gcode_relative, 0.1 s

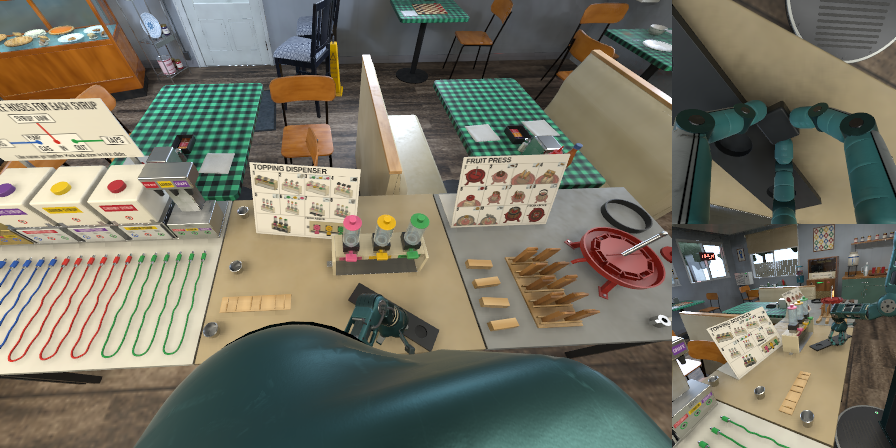R 209 -263 25, -1 0 -100, 46 89 0, 29, tips 0 -27 152, 13 8 149, -23 13 152. Base. Head -25 55. Camera 95 -31 923, 52 -24 -82, -42 -91 0

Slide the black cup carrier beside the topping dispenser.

G91 G1 X2.3 Y-0.3 Z0.1 A0.0 B0.1 C2.4 S14.0
